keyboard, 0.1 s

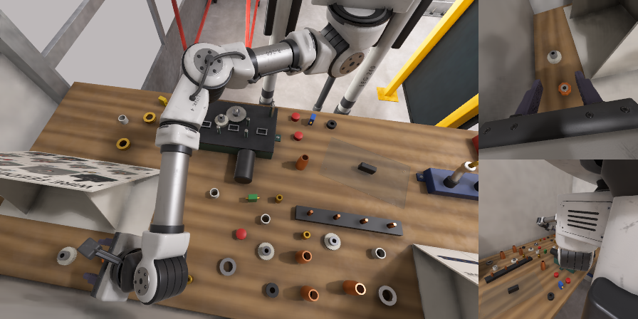R -303 526 23, -81 57 14, 17 1 99, 56. Base. Camera 609, 0 90 44, 100 0 0

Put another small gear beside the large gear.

> a16 f2 w3
